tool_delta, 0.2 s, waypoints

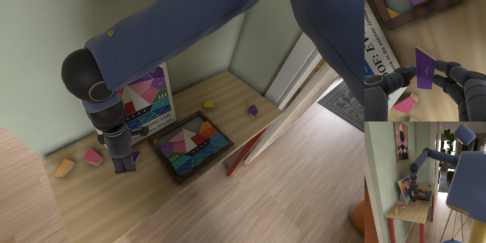R -150 567 268, -1 100 4, 22 4 -97, 29, tips 0 -26 177, 15 26 178, -15 25 178. Base. Camera 629, 5 80 60, 100 -7 0

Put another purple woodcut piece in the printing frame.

R504499492500501517485t500508498i500493499m500496499 B500500500
